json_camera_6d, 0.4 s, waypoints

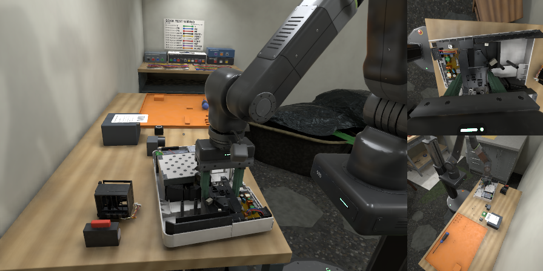R 37 123 532, -5 91 41, -97 5 -24, 59. Camera 379, 5 -91 -41
{"arm": {"position": [0.037, 0.123, 0.532], "rotation": [0.240, 0.412, -0.879, -0.969, 0.055, -0.239], "gripper": 0.059}}

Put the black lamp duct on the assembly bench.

{"arm": {"position": [0.037, 0.111, 0.527], "rotation": [0.240, 0.412, -0.879, -0.969, 0.055, -0.239], "gripper": 0.054}}
